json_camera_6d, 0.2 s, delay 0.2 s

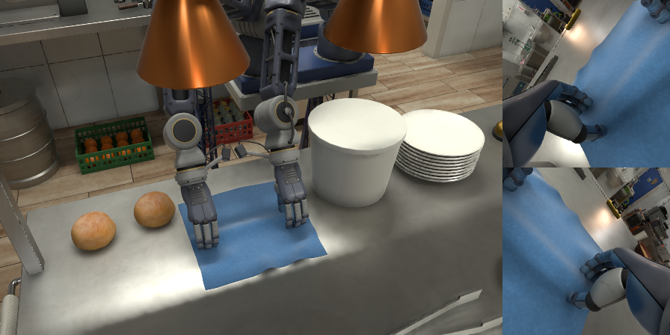R -87 138 907, 3 79 61, 30 58 -76, 36, tips 12 15 104, 17 64 105, 3 64 105, -11 64 102. L 75 103 944, 2 79 62, -30 -58 76, 36, tips 13 -15 105, 18 -64 105, 4 -64 105, -10 -64 103. Camera 677, -3 -79 -61
{"right": {"position": [-0.087, 0.138, 0.907], "rotation": [0.953, -0.208, 0.221, 0.302, 0.576, -0.760], "gripper": 0.036, "thumb": [0.012, 0.015, 0.104], "index": [0.017, 0.064, 0.105], "middle": [0.003, 0.064, 0.105], "ring": [-0.011, 0.064, 0.102]}, "left": {"position": [0.075, 0.103, 0.944], "rotation": [-0.955, 0.200, -0.219, -0.296, -0.582, 0.757], "gripper": 0.036, "thumb": [0.013, -0.015, 0.105], "index": [0.018, -0.064, 0.105], "middle": [0.004, -0.064, 0.105], "ring": [-0.010, -0.064, 0.103]}}

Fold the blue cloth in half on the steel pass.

{"right": {"position": [-0.088, 0.141, 0.909], "rotation": [0.953, -0.208, 0.221, 0.302, 0.576, -0.760], "gripper": 0.030, "thumb": [0.013, 0.021, 0.104], "index": [0.017, 0.060, 0.105], "middle": [0.003, 0.058, 0.105], "ring": [-0.011, 0.058, 0.102]}, "left": {"position": [0.076, 0.107, 0.947], "rotation": [-0.955, 0.201, -0.219, -0.296, -0.582, 0.757], "gripper": 0.029, "thumb": [0.012, -0.021, 0.105], "index": [0.018, -0.058, 0.105], "middle": [0.004, -0.058, 0.105], "ring": [-0.010, -0.058, 0.103]}}
